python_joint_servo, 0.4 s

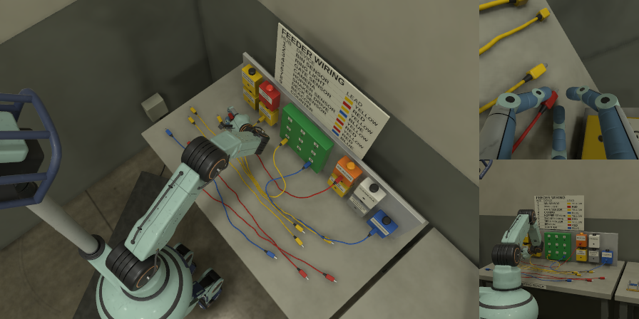R joints 1 53 84 -93 -54 102, 635 191 33, 33 80 -50, 90 -9 43, 25, tips 0 -21 147, 17 10 146, -18 10 146. Torso joints 280. Base. Camera 96 -373 1343, 28 28 -92, 63 -78 -5
arm.servo_j([0.018, 0.923, 1.462, -1.618, -0.944, 1.786])
arm.gripper.move(0.025)
arm.move_thumb(0.000, -0.021, 0.147)
arm.move_index(0.017, 0.010, 0.146)
arm.move_middle(-0.018, 0.010, 0.146)
torso.move(0.280)
base.move(0.000, 0.000, 0.000)

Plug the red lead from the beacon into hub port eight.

arm.servo_j([0.018, 0.948, 1.449, -1.609, -0.943, 1.771])
arm.move_thumb(0.000, -0.019, 0.146)
arm.move_index(0.016, 0.009, 0.146)
arm.move_middle(-0.017, 0.010, 0.145)
